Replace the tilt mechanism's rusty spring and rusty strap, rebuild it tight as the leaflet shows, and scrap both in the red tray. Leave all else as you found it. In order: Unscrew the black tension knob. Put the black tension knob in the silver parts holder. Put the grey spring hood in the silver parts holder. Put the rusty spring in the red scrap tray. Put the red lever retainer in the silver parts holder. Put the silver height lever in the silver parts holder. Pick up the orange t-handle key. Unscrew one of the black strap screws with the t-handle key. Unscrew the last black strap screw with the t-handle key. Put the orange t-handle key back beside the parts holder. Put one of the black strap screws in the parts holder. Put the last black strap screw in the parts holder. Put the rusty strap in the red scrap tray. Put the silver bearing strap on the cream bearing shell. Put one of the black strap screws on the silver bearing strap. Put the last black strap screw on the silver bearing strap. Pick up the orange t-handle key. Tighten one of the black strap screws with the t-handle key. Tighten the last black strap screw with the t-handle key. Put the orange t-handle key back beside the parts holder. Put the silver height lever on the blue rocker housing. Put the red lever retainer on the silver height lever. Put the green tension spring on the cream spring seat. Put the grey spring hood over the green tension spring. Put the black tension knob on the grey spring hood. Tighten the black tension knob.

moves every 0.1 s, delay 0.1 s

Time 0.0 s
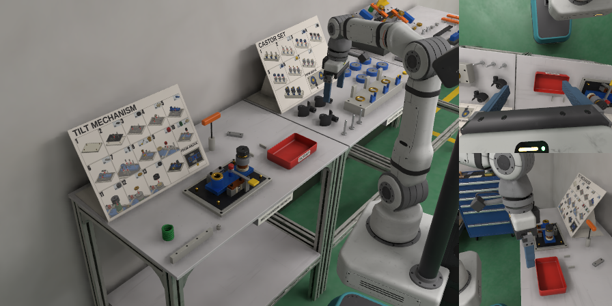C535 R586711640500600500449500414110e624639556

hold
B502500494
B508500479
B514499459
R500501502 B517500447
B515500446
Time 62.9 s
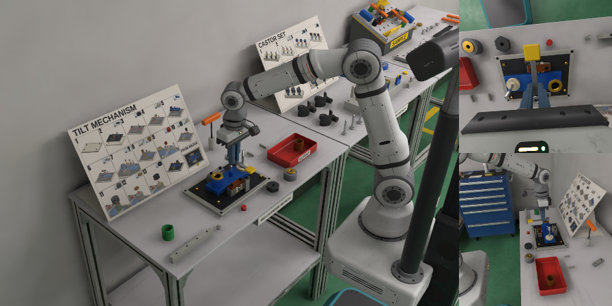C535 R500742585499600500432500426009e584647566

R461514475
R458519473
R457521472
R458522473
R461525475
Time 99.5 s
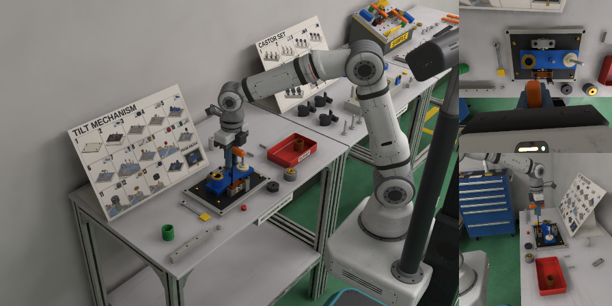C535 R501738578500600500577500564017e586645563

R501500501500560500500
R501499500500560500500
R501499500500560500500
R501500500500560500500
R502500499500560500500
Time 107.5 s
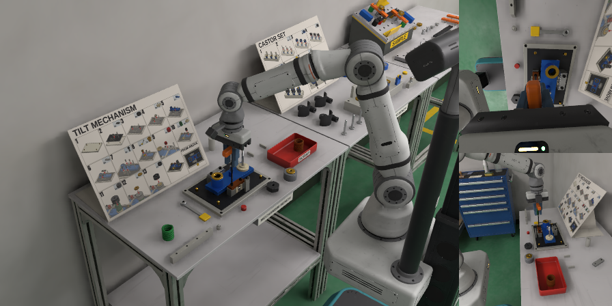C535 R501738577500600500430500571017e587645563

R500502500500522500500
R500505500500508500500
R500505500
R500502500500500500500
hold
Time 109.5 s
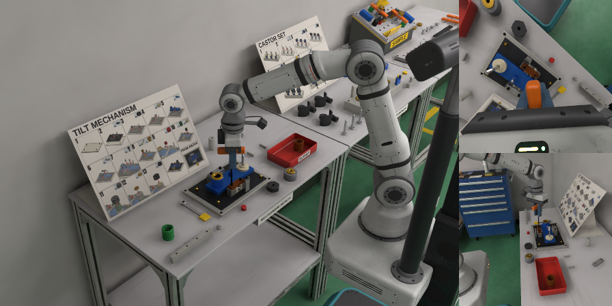C535 R502739577500600500524500403017e587645563

R499500501500440500500
R499500500500440501500
R499500500500439501500
R499500500500439500500
R499500500500440500500
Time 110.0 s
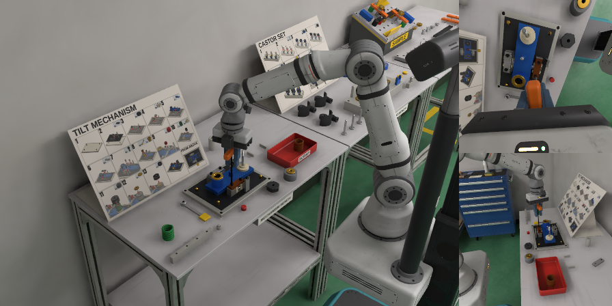C535 R501739578500600500598500479017e586645563

R499500499500440500500
R499500499500440500500
R499500499500440500500
R499500499500440500500
R499501499500444500500
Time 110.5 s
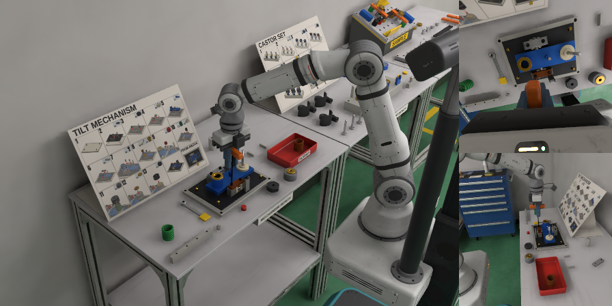C535 R501739578500600501562500579017e586646563

R500501499500464500500
hold
hold
hold
R500495500
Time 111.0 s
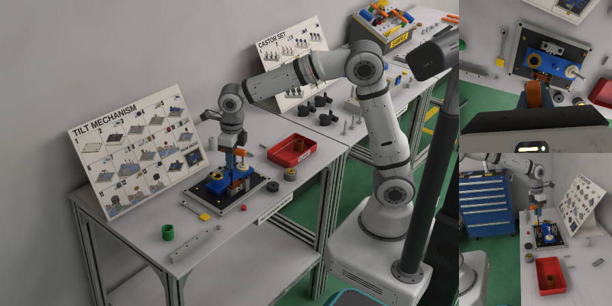C535 R501739577499600501534500594017e586646563

R500490500499503500500
R500488500499519500500
R501489501500536500500
R501491501500547500500
R502493501500551500500
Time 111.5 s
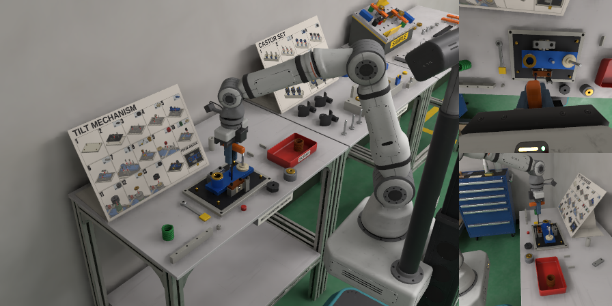C535 R501734578500600500572500570017e588645563

R502495502500552500500
R502495502500552500500
R502496503500552500500
R503496503500552500500
R503497503500552500500
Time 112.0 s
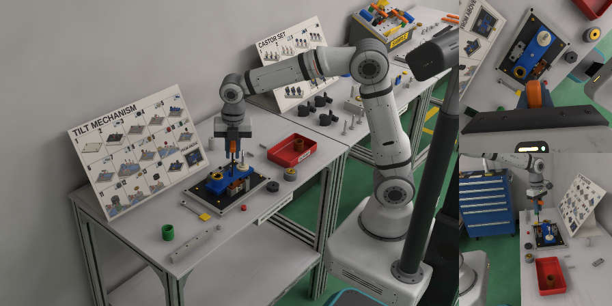C535 R502732579500600500598501480017e590644563

R503497503499553500500
R503498503499553500500
R503498503500552500500
R503498502500552500500
R503498502500552500500
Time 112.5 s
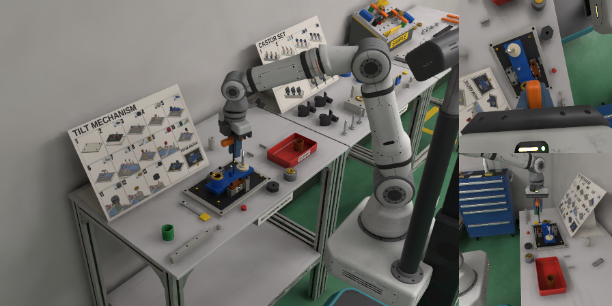C535 R504731580500600500539500408017e591644563

R504499503500552500500
R504499503500553500500
R503499503499553500500
R503499503499552500500
R503499503500552500500
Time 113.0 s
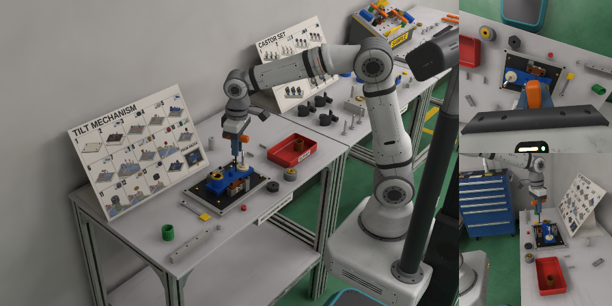C535 R505730582500600500446500416017e592644563

R504499503500552500500
R503499504500552500500
R503500504500553500500
R503502503500553500500
R503503502500552501500
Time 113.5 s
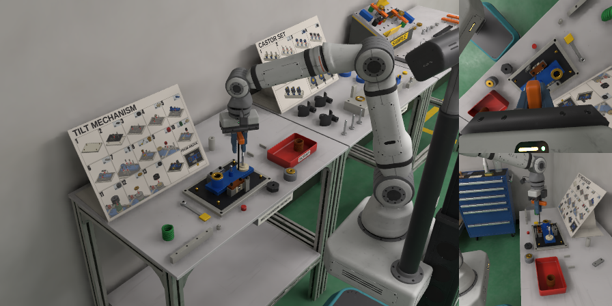C535 R507731584500600500400500498017e593643563

R503504502500552501500
R502506502500550500500
R501508501500537500500
R500508500500521500500
R500505500500509500500
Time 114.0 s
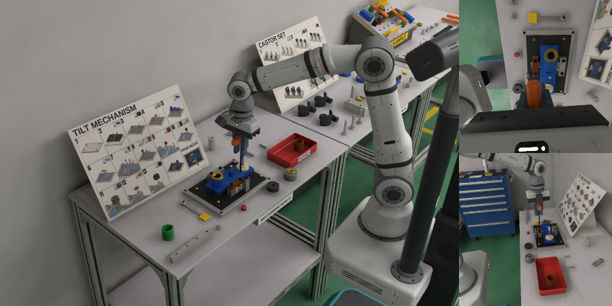C535 R508734585500600500425500566017e593643564

hold
hold
hold
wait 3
R501506500500498500500
R501511500500496500500
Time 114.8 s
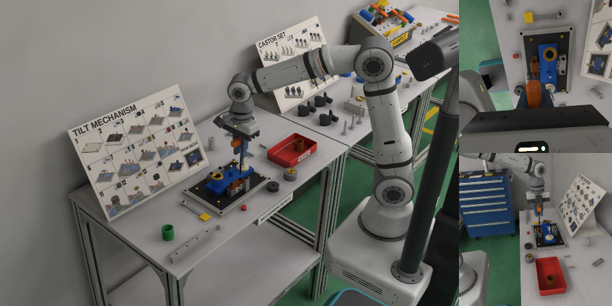C535 R508735585500600500425500567017e593644564

R501511500500495500500
R500508500500495500500
R500506500500497500500
R500505500
R501503500
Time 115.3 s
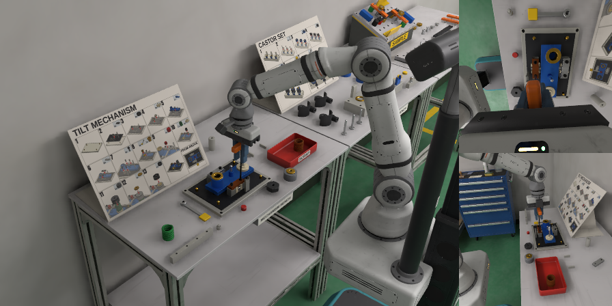C535 R508740585500600500421500562017e591644564

hold
hold
hold
R501501500500477499500
R501500499500454499500
R501500500500445500500
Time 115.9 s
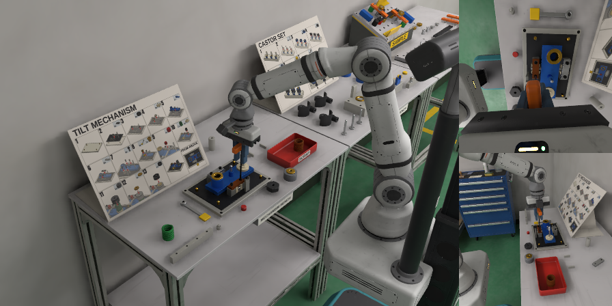C535 R508740585499600500410499543017e591644564

R501500500500444500500
R501500500500444500500
R501500500501444499500
R501500500501444500500
R501500501500445500500
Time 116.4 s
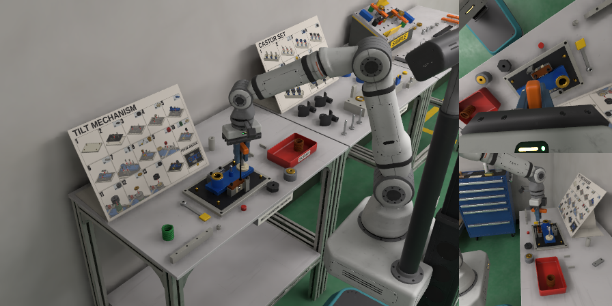C535 R509740585500600500417500444017e592644564

R500500501500445500500
R500500501500445499500
R500500501500444500500
R500500501500444500500
R500500501501444500500
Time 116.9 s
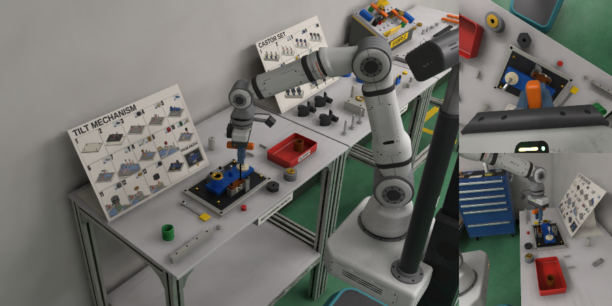C535 R509740585500600500505500400017e592644564

R499500501501445500500
R499500501500445500500
R499500501500444500500
R499500500500444500500
R499500500500445500500
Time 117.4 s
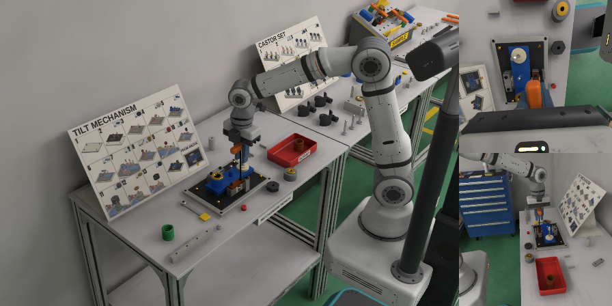C535 R509740586500600500588500453017e591644565

R499500500500445500500
R499500499500444500500
R499500499500444500500
R500500499500444500500
R500500499500445500500
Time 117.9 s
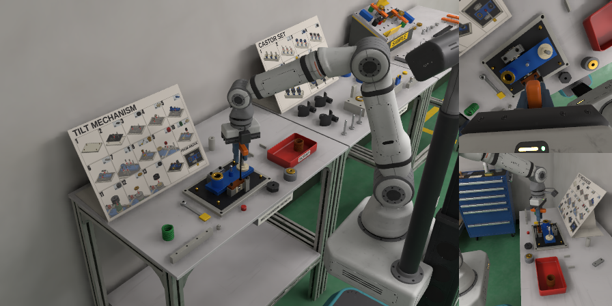C535 R508740586500600501586499552017e591644564

R500500499499449500500
R500500499499467500500
hold
R500501500500498500500
hold
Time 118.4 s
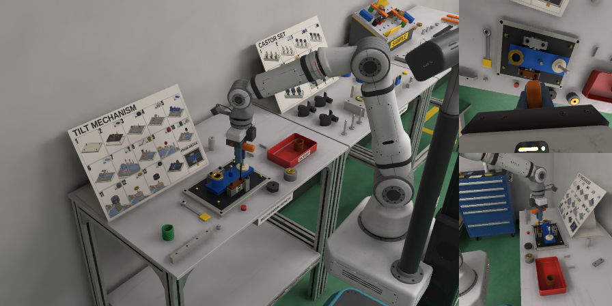C535 R508740585500600500542500591017e591644564

R500500500500502500500
R500497500500510500500
R500494500500521500500
R501495500500537500500
R501498501500552500500
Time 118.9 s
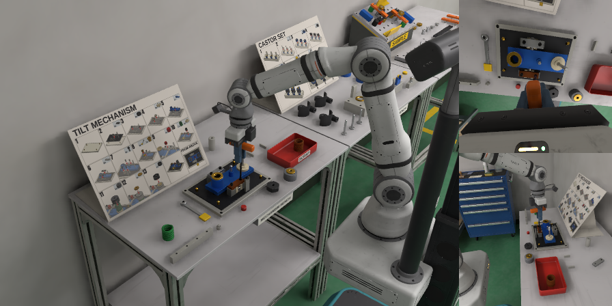C535 R508739585500600500560500580017e591644564

R501499501500559500500
R501499501500560500500
R501500500500560501500
R501500500500560501500
R501500500499560500500
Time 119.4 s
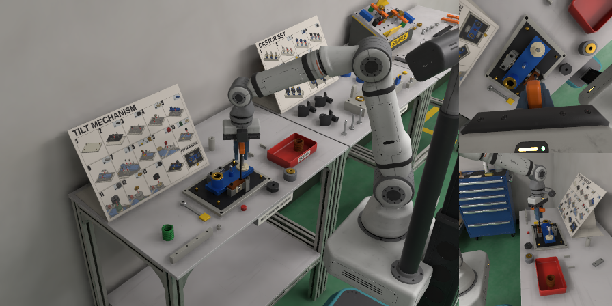C535 R509738586499600501599501484017e592644564

R501500499499560500500
R501500499500560500500
R501499499500560500500
R501499499499560500500
R500500499499560500500
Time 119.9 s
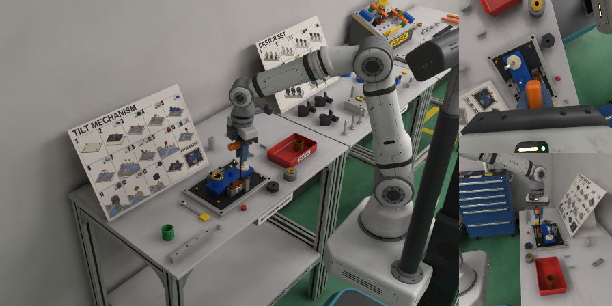C535 R509738585500600500529500404017e592644564

R500500499500560500500
R500500499500561500500
R500500499500561500500
R499500499500560500500
R499499499500560500500
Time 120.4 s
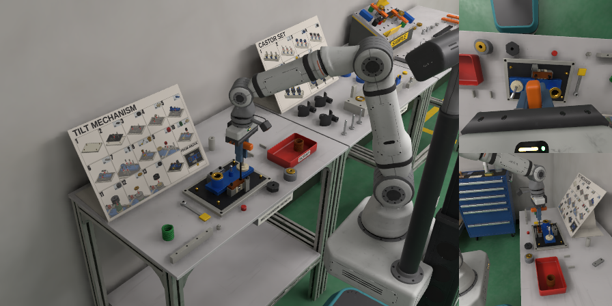C535 R509739585500600500427500432017e592644564

R499499499499560501500
R499500500499560501500
R499500500500560500500
R499500500500561500500
R499499500500559500500
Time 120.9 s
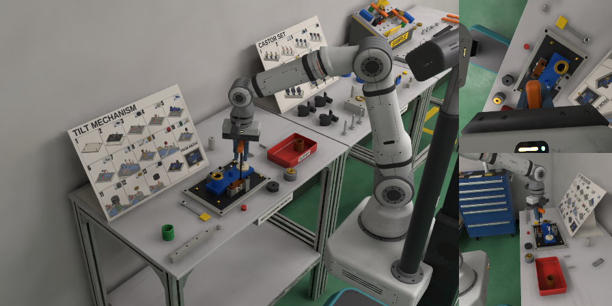C535 R508738585500600500407500536017e592644564

R500499501500550500500
R499500501500539500500
R500503500500523500500
R500506500
hold
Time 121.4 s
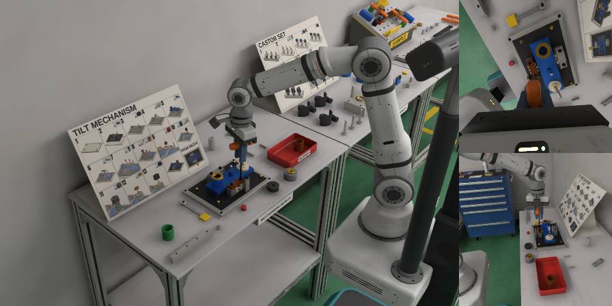C535 R508739585500600500452500588017e591644564

hold
hold
R501500499500475500500
R501500499500450500500
R501500499500441500500
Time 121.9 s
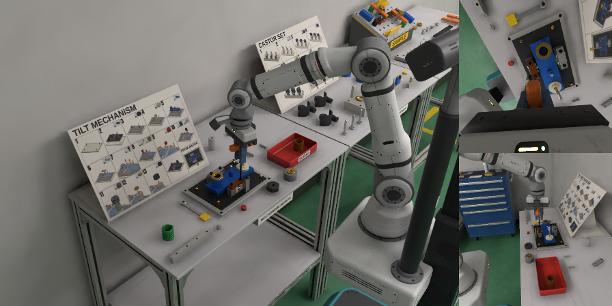C535 R508740585500600500432499573017e591644564

R501500500500441499500
R501500500500440499500
R501500500500439500500
R502500500500440500500
R501500500500440500500
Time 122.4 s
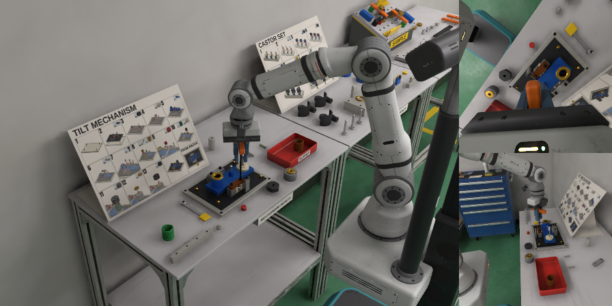C535 R509740585500600500404500471017e592644564

R501500501500440500500
R501500501500440500500
R500500501501440500500
R500500501501439500500
R500500501501439499500
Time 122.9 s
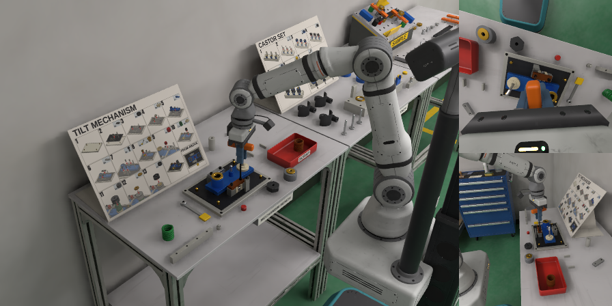C535 R509740585499600500483500401017e592644564

R500500501500440500500
R499500501500440500500
R499500501500440500500
R499500500501440500500
R499500500500440500500
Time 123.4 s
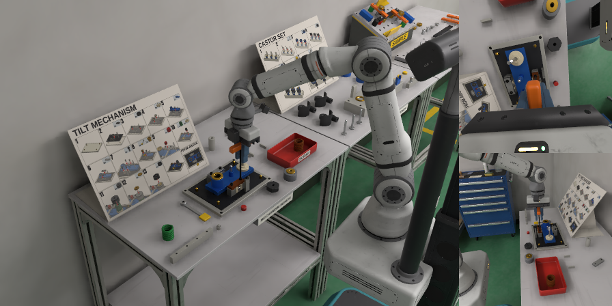C535 R509740586500600500581500442017e591644564

R499500500500440500500
R499500500500440500500
R499500499500440500500
R499500499500439500500
R499500499500439500500
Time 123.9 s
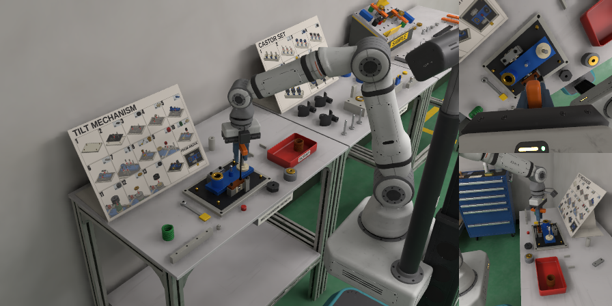C535 R508740586500600501588500547017e591644564

R500500499500444500500
R500500499500465500500
R500500500499487500500
hold
hold
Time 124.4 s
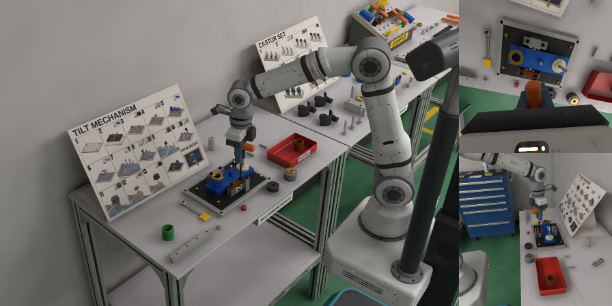C535 R508740585500600500541500591017e591644565

R500497500500510500500
R500494500500521500500
R501494500500538500500
R501498500500552500500
R501500501500559500500
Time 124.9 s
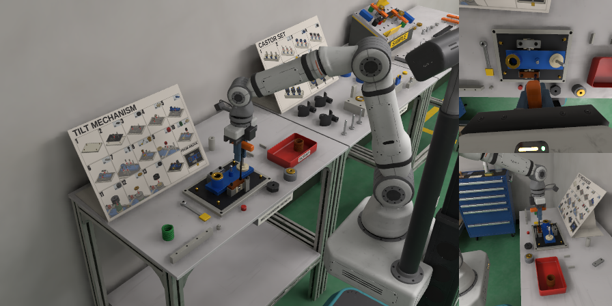C535 R508738585500600500575500567017e592644564

R501500501500560500500
R501499500500560500500
R501500500500560500500
R501500500500560500500
R501500500500560500500
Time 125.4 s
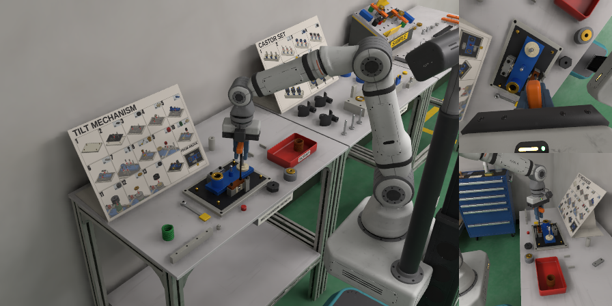C535 R509738586500600500593500463017e592644564

R501499499500560500500
R501500499500560500500
R501500499500561500500
R500500499499561500500
R500499498499560501500
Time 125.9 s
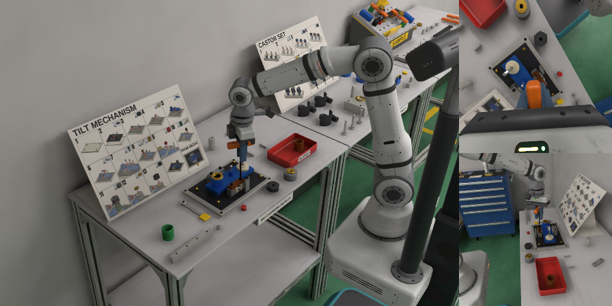C535 R509738585500600500507500400017e592644564

R500500499500560500500
R500500499500560500500
R499500499500560500500
R499499499500560500500
R499499499500560500500
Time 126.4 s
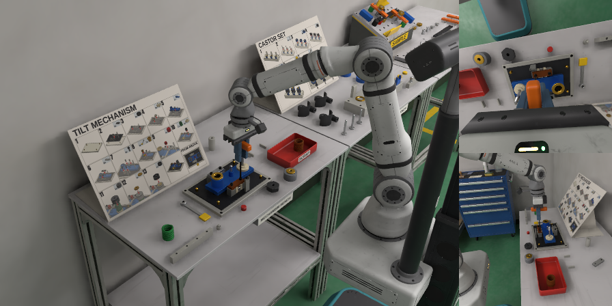C535 R509738585500600500414500450017e592644564

R499500500500561501500
R499500500500561501500
R499499500499560501500
R499500500499558500500
R499500501500551500500
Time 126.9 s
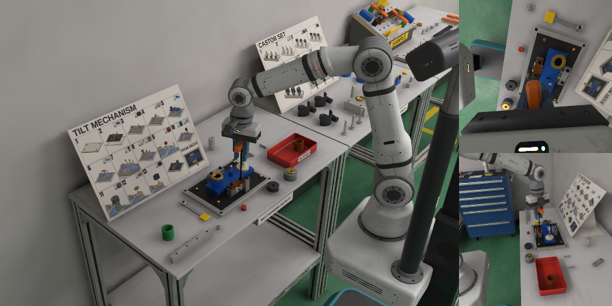C535 R508738585499600500417500555017e592644564

R500500501500539500500
R500503500500522500500
R500505500500508500500
R500504500
hold
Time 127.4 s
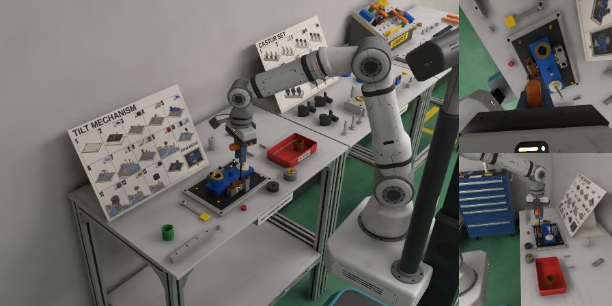C535 R508740585500600500452500588017e591644564

R500500500500500500500
hold
R500500500500496500500
R501500499500475500500
R501500499500453500500
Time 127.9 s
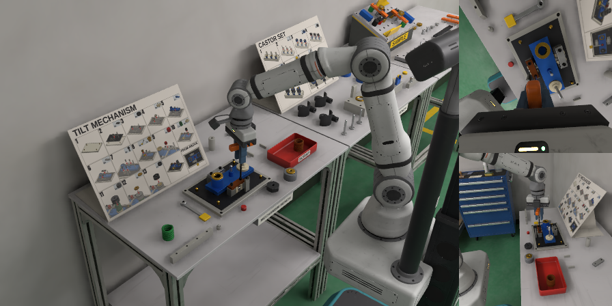C535 R508740585500600500446500584017e591644564

R501500499500442500500
R501500499500440500500
R501500500500440500500
R501500500500440499500
R501500500500440499500
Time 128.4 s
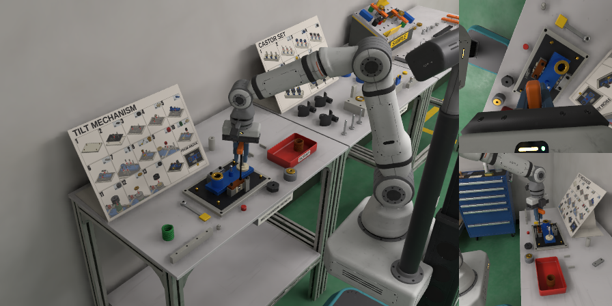C535 R509740585499600500400499494017e592644564

R501500500500440500500
R501500501500440500500
R501500501500440500500
R500500501500440500500
R500500501501439500500
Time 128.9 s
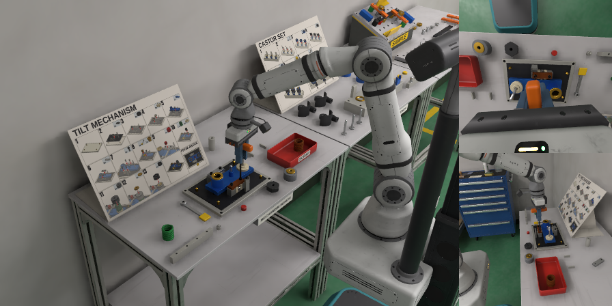C535 R509740585500600500462500408017e592644564

R500500501501439500500
R499500501500440500500
R499500501500440500500
R499500501500440500500
R499500500500440500500
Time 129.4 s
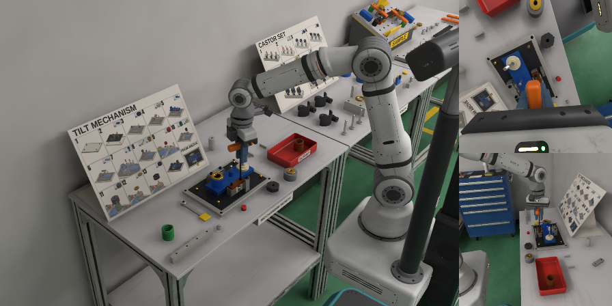C535 R509740585500600500566500425017e591644564

R499500500500440500500
R499500500500440501500
R499500500500440501500
R499500499500440500500
R499500499500439500500
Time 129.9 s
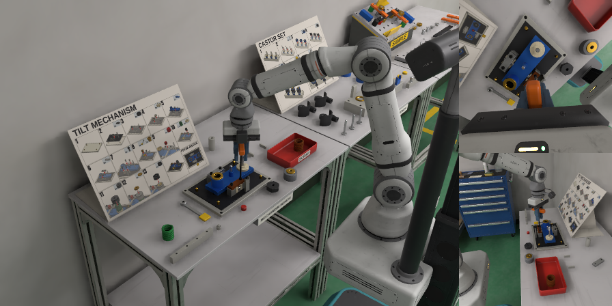C535 R508740586500600500596500526017e591644564

R499500499500439500500
R499500499500444500500
R500500499500465500500
R500500500500487500500
hold
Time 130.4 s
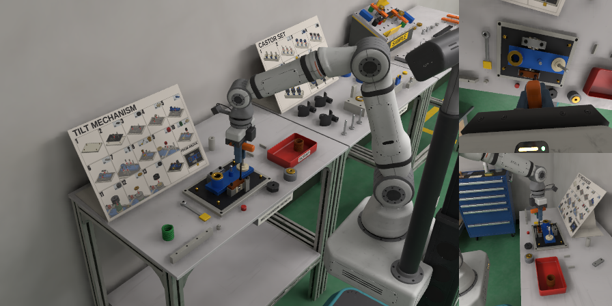C535 R508740585500600501542499591017e591644564

hold
R500497500500510500500
R500494500500521500500
R501494500500538500500
R501498501500552501500
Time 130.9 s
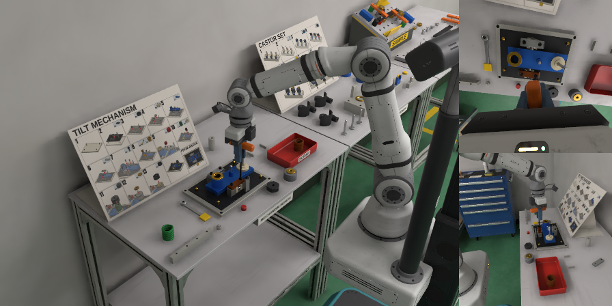C535 R508738585500600500560500580017e591644564

R501500501500559501500
R501500500499560500500
R501500500499560500500
R501500500500560500500
R501499500500560500500
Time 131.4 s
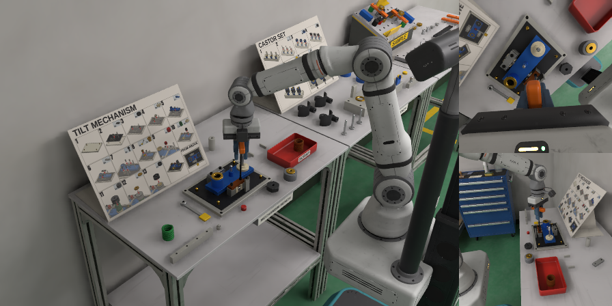C535 R508738586500600500599500484017e592644564

R501499499500560500500
R501500499500560500500
R501500499499560500500
R500500499499560500500
R500500499500561500500
